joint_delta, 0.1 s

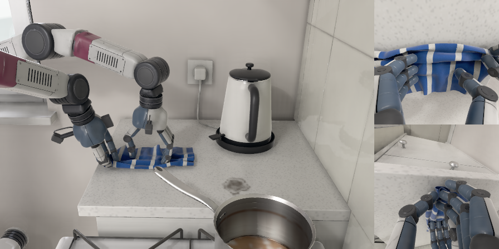R joints 144 13 53 99 116 43 146, 611 13 934, 24 24 -94, -28 94 18, 0, tips 0 -6 146, 23 24 146, 0 12 148, -23 3 146. L joints 134 -12 15 41 -7 -79 20, 718 56 932, -8 0 -100, -100 0 8, 70, tips 0 44 145, 23 -44 146, 0 -44 146, -23 -44 146. Torso joints 120. Camera 843 -807 1416, -2 91 -41, 100 2 0

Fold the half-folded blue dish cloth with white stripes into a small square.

R503499500500500503501501t500495499i500499500m500501498r500509501 L496500499491500489500490t500496500i500505500m500504500r500505500
